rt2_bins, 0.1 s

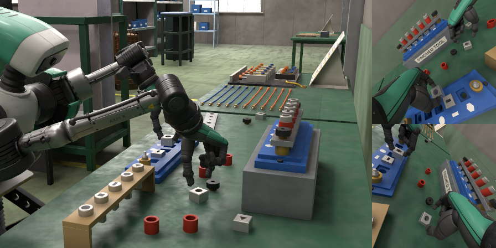R 697 -148 56, -1 0 -100, 44 90 -1, 27, tips 14 18 124, 15 76 125, 6 43 74, -10 40 66, -22 39 59. L 563 42 81, 0 0 -100, -100 0 0, 14, tips 15 -27 124, 15 -67 125, 6 -45 63, -10 -43 56, -22 -42 51. Base. Camera 913 -1015 410, -26 93 -26, 96 28 0

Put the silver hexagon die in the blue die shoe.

0 128 128 128 128 128 128 182 128 128 128 128 128 128 128 128 128 128 128 128 128 128 128 122 115 127 128 128 126 255 128 128 128 128 128 128 128 128 128 128 128 128 128 128 128 128 128 128
